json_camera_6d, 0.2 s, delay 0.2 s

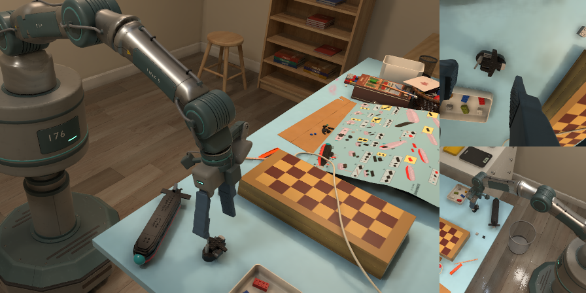R 16 145 869, 14 83 53, 62 -49 61, 78. Camera 697, 9 -83 -56
{"arm": {"position": [0.016, 0.145, 0.869], "rotation": [-0.771, -0.242, 0.589, 0.620, -0.495, 0.609], "gripper": 0.078}}

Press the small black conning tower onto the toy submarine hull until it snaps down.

{"arm": {"position": [0.010, 0.196, 0.889], "rotation": [-0.772, -0.271, 0.575, 0.624, -0.495, 0.605], "gripper": 0.078}}
